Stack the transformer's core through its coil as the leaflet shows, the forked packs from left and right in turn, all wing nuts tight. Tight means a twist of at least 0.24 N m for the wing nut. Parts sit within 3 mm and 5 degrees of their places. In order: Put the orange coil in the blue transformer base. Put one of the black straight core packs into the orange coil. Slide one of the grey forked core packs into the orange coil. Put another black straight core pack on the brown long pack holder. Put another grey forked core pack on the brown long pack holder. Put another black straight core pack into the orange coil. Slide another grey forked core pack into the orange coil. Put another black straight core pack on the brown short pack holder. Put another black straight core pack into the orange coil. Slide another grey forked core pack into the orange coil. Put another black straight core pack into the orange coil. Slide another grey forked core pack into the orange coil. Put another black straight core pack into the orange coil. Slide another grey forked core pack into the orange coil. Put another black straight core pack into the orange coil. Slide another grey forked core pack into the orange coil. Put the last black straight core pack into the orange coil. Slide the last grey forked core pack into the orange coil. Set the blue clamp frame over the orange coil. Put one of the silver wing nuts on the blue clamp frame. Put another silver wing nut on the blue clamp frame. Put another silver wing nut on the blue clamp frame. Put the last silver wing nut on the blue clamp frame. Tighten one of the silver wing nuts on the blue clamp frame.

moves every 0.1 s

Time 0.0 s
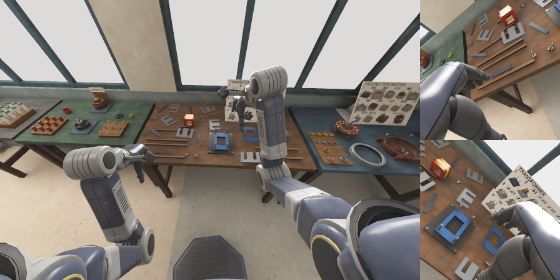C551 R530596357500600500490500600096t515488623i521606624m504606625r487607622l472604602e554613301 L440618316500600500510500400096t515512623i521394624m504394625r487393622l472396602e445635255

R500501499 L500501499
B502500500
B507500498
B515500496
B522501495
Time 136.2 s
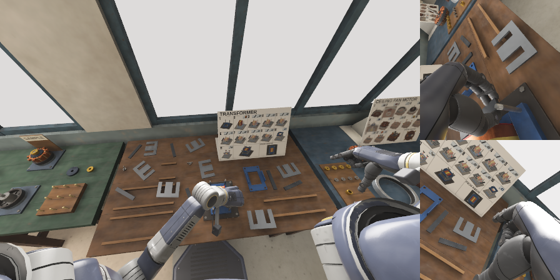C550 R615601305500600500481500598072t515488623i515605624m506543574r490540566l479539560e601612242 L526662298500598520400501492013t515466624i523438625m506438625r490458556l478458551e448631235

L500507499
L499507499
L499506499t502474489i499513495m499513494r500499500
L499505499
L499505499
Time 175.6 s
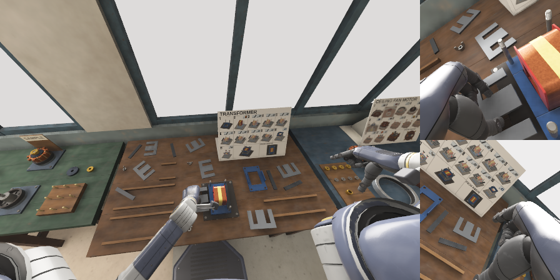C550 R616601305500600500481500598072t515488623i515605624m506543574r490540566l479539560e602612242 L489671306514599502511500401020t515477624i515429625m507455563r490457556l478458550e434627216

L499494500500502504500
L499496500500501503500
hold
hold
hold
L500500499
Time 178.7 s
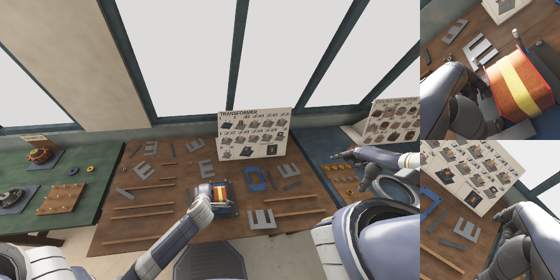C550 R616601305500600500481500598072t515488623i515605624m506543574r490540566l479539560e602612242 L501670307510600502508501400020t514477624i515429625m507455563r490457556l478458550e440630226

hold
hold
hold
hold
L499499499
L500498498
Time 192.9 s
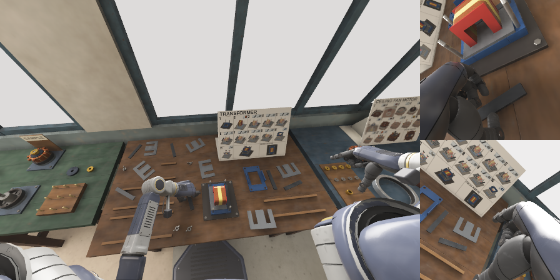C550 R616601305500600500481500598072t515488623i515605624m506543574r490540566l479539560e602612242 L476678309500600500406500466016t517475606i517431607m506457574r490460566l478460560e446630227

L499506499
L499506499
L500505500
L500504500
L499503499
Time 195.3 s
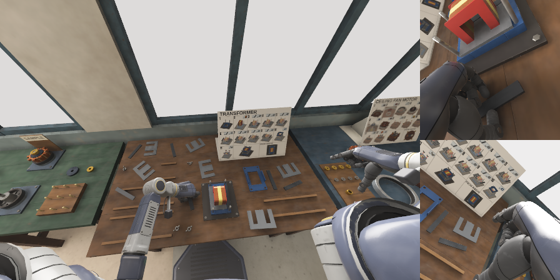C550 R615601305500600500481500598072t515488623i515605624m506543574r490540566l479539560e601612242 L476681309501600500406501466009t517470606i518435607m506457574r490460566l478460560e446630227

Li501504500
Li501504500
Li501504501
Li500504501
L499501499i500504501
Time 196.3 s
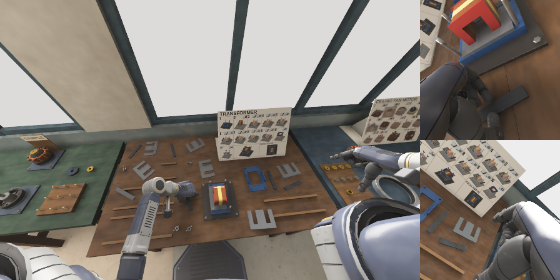C550 R615601305500600500481500598072t515488623i515605624m506543574r490540566l479539560e602612242 L476679309500600500406500466008t517474606i519444607m506457574r490460566l479460560e446630227

L500492499t500495499i501504498r500500497
L499492499t500500501i500499501m500500499r500500499l500501500
L499492499t500496501i500503501m500500503r500500502l500501502
L499494500t500496501
Ll500500501
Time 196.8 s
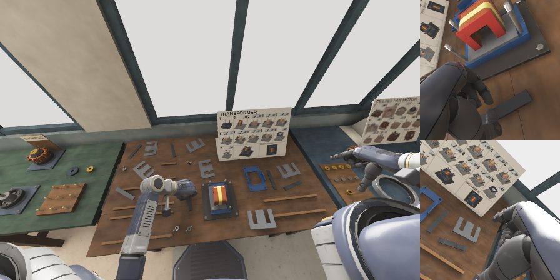C550 R616601305500600500481500598072t515488623i515605624m506543574r490540566l479539560e602612242 L476675309500600500406500466000t517467607i519448608m507457574r490460565l479461559e446630228

L499501499t500496500i500501500
Lt500495500
hold
Lt500495499
Lt500504499i499491500
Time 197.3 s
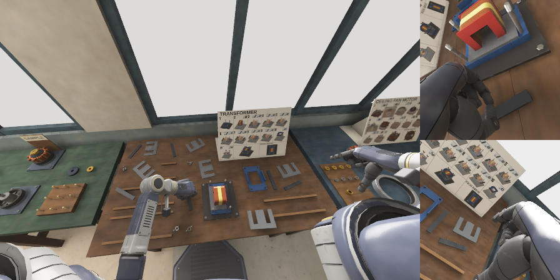C550 R616601305500600500481500598072t515488623i515605624m506543574r490540566l479539560e602612242 L476675309500600500406500466000t517461607i519449608m507457574r490460566l479461559e446630228

L499502499t500513500i498483500
L498503498t500513501i498484500
L498504498t500510502
L497504498500501500500t500504500
L497505498
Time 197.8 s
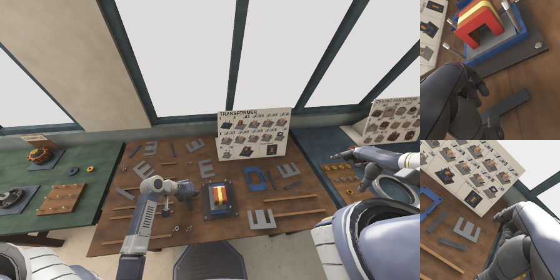C550 R616601305500600500481500598072t515488623i515605624m506543574r490540566l479539560e602612242 L475676308500600500406500467016t517475608i517431608m507457575r490460566l479461559e446630227

L498505499
L498504499
L498503499500501500500
L498503498
hold
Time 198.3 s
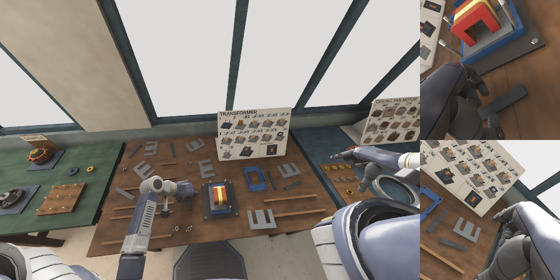C550 R616601305500600500481500598072t515488623i515605624m506543574r490540566l479539560e602612242 L474678308500600500405500468016t517475607i517431608m507457575r490460566l479461559e446630227

hold
L499503499
L499505499
L499506499501500500500
L499506500
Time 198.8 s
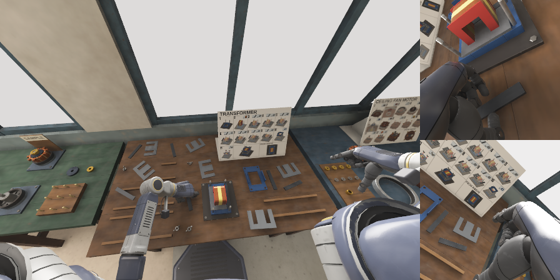C550 R616601305500600500481500598072t515488623i515605624m506543574r490540566l479539560e602612242 L474679308500600500405500468016t517475607i517431608m507457575r490460566l479461559e446630227

L500505499
L500504499
hold
hold
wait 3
L499502499
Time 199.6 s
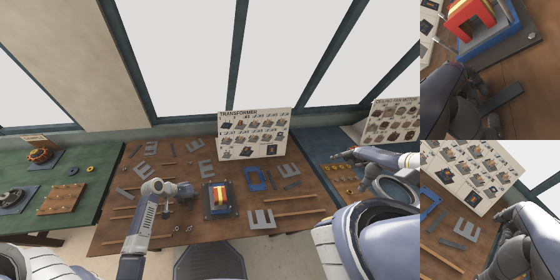C550 R616601305500600500481500598072t515488623i515605624m506543574r490540566l479539560e602612242 L474681308500600500405500468016t517475607i517431608m507457575r490460566l479461559e446630227

L499503499
hold
hold
Lt500496499i500504500
Lt500495500i500505500
L499502499
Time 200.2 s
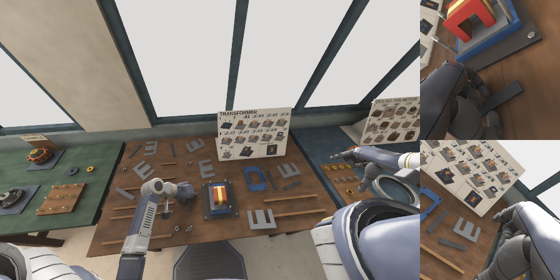C550 R615601305500600500481500598072t515488623i515605624m506543574r490540566l479539560e602612242 L474681308500600500405500468011t517472606i517435607m507457575r490460566l479461559e446630227

Li501505500
Lt500498500i501505501
hold
Lt500497500i499498500
Lt500500499i500501499m500500499
Lt500498498i500504498m500500497r500499498l500499498
L500502500t500496497i501507497r500500497l501500497
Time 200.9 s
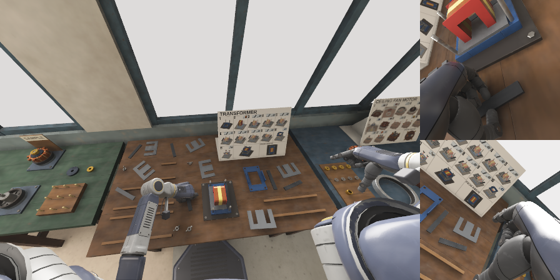C550 R615601305500600500481500598072t515488623i515605624m506543574r490540566l479539560e602612242 L474681308500600500405500468006t517469606i518439607m507457573r490460564l478461558e446630227

Lt501496498i501506498m500500497r500500497l501499497
Lt501495498i501506498m500500497r500500497l501499497
Lm500500497r500500497
Lm500500497r500500497l500500498
Lm500500497r500500497l500500498
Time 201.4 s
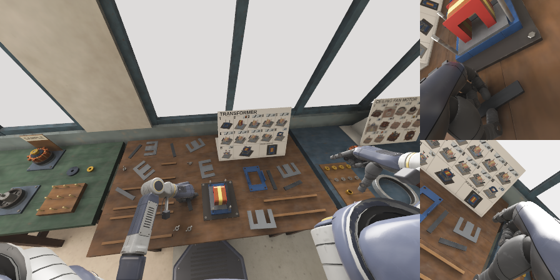C550 R616600305500600500482500598072t515488623i515605624m506543574r490540566l479539560e602612242 L474681308500600500405500468006t518469606i518439608m507457568r490460560l479460554e446630227

L499501499
L499500499i501507497m500500497r500499498l500499498
L500498499
L500495499
L499493499t499495497m500499498r500499499l500499499
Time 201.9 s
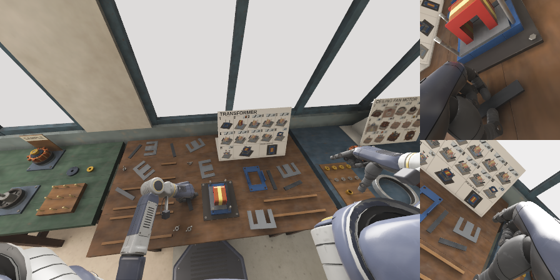C550 R616601305500600500481500598072t515488623i515605624m506543574r490540566l479539560e602612242 L474680308500600500405500468006t518469607i518439608m507457565r490459558l478459552e446630227

L499492500
L500490500
L500491500m500499499r499499499l500500499
L499492500
L499495499
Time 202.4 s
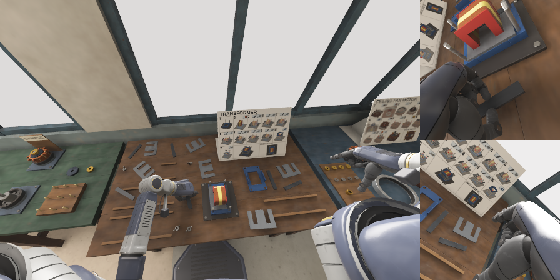C550 R616601305500600500481500598072t515488623i515605624m506543574r490540566l479539560e602612242 L474675308500600500405500468007t518469607i518439608m507455563r490458556l478458551e446630227

hold
hold
hold
L492498496
L484495492
L478494488500502500500
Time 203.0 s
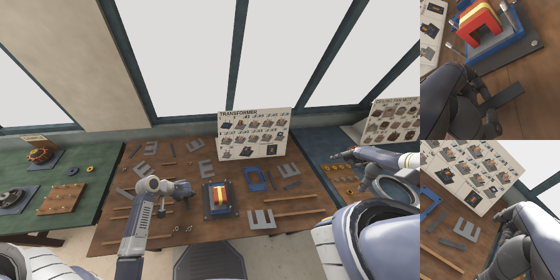C550 R615601305500600500481500598072t515488623i515605624m506543574r490540566l479539560e601612242 L471673307500600500405500468007t518469607i518439608m507455563r490458556l478458551e446630226

L474495486500504500500
L472498484500507500500
L471500483500510500500
L471501484499511500500
L472502484499511500500
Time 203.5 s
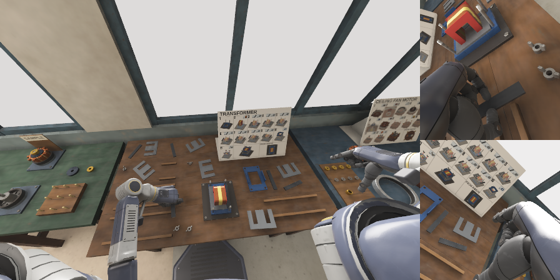C550 R616601305500600500481500598072t515488623i515605624m506543574r490540566l479539560e602612242 L456672299500600500402500482007t518469607i518439608m507455563r490458556l478458551e447630225

L475503485500510500500
L479504487500508500500
L488507492499505500500
L496510497
hold
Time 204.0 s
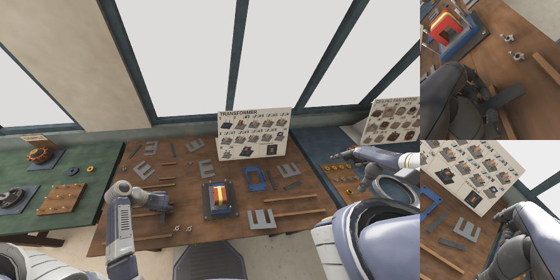C550 R616601305500600500481500598072t515488623i515605624m506543574r490540566l479539560e602612242 L448675294501600500400501494007t518469607i518439608m507455563r490458556l478458551e449630227

L500503499
L500501499
hold
hold
L499502500
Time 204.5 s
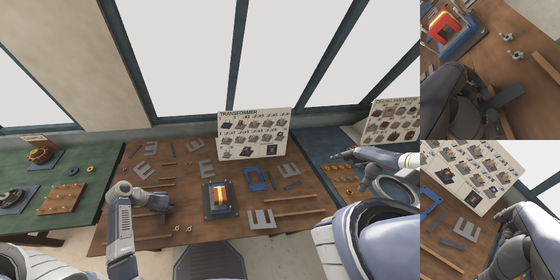C550 R616601305500600500481500598072t515488623i515605624m506543574r490540566l479539560e602612242 L448675294500600500400500494007t518469607i518439608m507455563r490458556l478458551e449630227

L499503501
L499503501
L500504501501500501500
L500505501
L499504500
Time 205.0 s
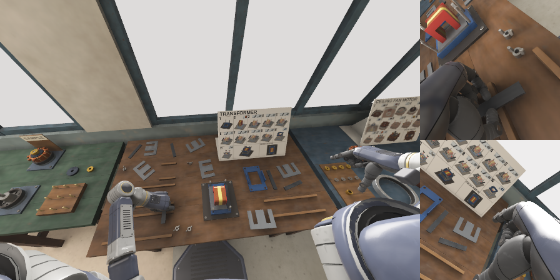C550 R616601305500600500481500598072t515488623i515605624m506543574r490540566l479539560e602612242 L448677295499600500400499494007t518469607i518439608m507455563r490458556l478458551e449630227

L499503500
hold
L499502500t499496498i502508496r500499500
hold
L499501499
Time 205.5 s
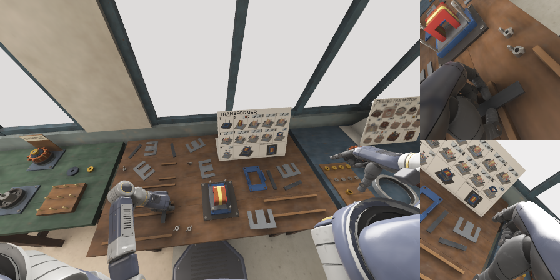C550 R615601305500600500482500598072t515488623i515605624m506543574r490540566l479539560e602612242 L448677295499600500400499494007t518469606i519439608m507455563r490457556l478458551e449630228

hold
hold
hold
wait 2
Lt500497499i500506497
Lt500499500i500502499
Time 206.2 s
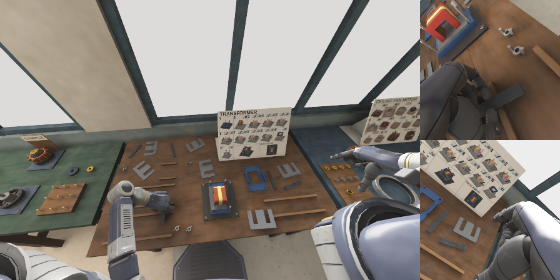C550 R616601305500600500481500598072t515488623i515605624m506543574r490540566l479539560e602612242 L448677295499600500400499494007t517469606i519439608m507455563r490457556l478458551e449630227

Lt500501500i500499500
Lt500502500i500498500
Lt500504501i500496500
Lt500505500i500496500
Lt500506500i499493500m500501505r500500503l500501501
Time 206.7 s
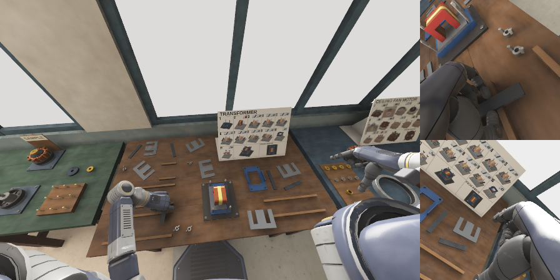C550 R616601305500600500481500598072t515488623i515605624m506543574r490540566l479539560e602612242 L448677295499600500400499494012t517472607i518435608m507455563r490457556l478458551e449630227

Lt500503499m500501506r500500504l501502505
Lm500500506r500501504l501501504
Li499499499m500500506r500503505l501502504
Lm500501505r500503504l500501505
Lm500501504r500502503
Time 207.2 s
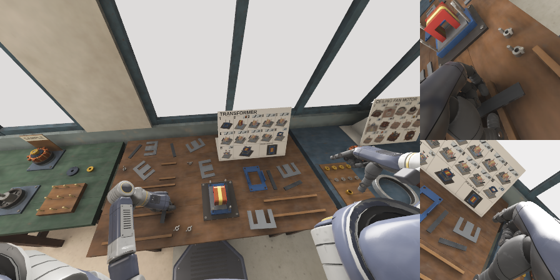C550 R616601305500600500481500598072t515488623i515605624m506543574r490540566l479539560e602612242 L448677295499600500400499494017t517475606i517430608m507456572r490460563l479461557e449630227

Lr500500502
Lr500500502
hold
L499500499r500500501l501500500
L500493499
L501484500500499500500t500504500i500497500
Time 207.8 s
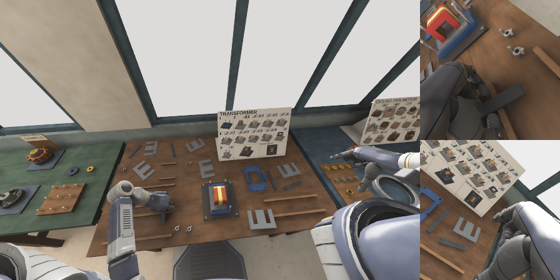C550 R616601305500600500481500598072t515488623i515605624m506543574r490540566l479539560e602612242 L448676295499600500400499494017t517475606i517430607m507457574r490460566l479461559e449630227

L504483507500493499500t499508501i499493500
L508487514500487499500
L510491519500484500500
L510493520501483500500t500501500
L510492520501483500500
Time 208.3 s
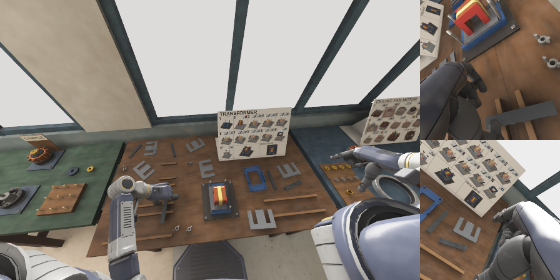C550 R616601305500600500481500598072t515488623i515605624m506543574r490540566l479539560e602612242 L452669303500600500404500471028t516483607i516423608m507457574r490460566l479461559e449630228

L510492519500483500500
L511492520500483500500
L512493520501483499500
L513497519501483499500
L513501517501483500500
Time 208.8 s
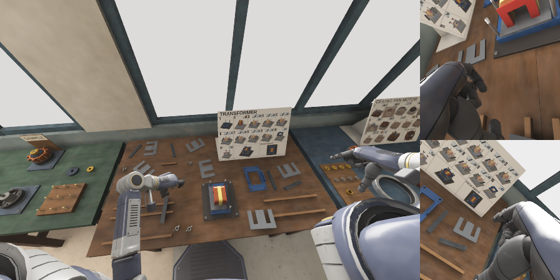C550 R616601305500600500481500598072t515488623i515605624m506543574r490540566l479539560e602612242 L459665314500600500419500442028t516483607i516423608m507457574r490460566l479461559e448630228

L513501516501483500500
L513501516500482500500
L513502517500482500500
L514503517501483500500
L514503517501483500500
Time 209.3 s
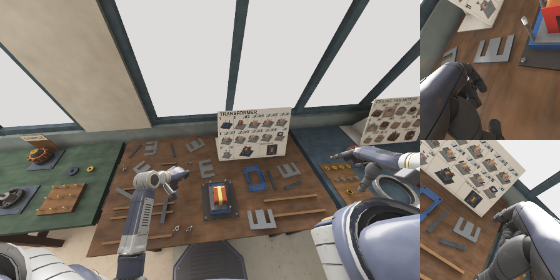C550 R616601305500600500481500598072t515488623i515605624m506543574r490540566l479539560e602612242 L467665324500600500442500418028t516483607i516423608m507457574r490460566l479461559e447630229

L515502517500483500500
L515501516500483500500
L514502515501483500500
L513503516501482500500
L514503516500482500500
